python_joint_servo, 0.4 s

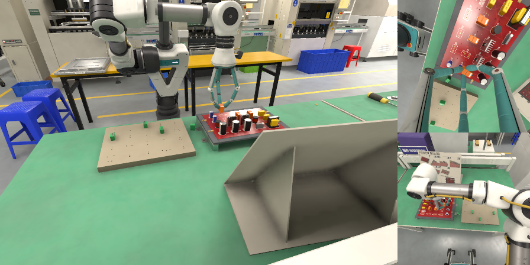R joints 144 8 -96 94 123 -87 91, 587 115 89, 0 -1 -100, 99 -13 0, 11, tips 0 -9 198, 12 6 199, -11 6 199. Torso joints 111. Base. Camera 1229 -176 398, -81 26 -53, 30 95 0
arm.servo_j([2.519, 0.139, -1.683, 1.645, 2.142, -1.522, 1.583])
arm.gripper.move(0.011)
arm.move_thumb(0.000, -0.009, 0.198)
arm.move_index(0.012, 0.006, 0.199)
arm.move_middle(-0.011, 0.006, 0.199)
torso.move(0.111)
base.move(0.000, 0.000, 0.000)

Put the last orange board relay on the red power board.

arm.servo_j([2.470, 0.088, -1.692, 1.681, 2.101, -1.457, 1.568])
arm.gripper.move(0.000)
arm.move_thumb(0.000, -0.001, 0.195)
arm.move_index(-0.006, -0.001, 0.192)
arm.move_middle(0.008, 0.000, 0.192)
torso.move(0.112)
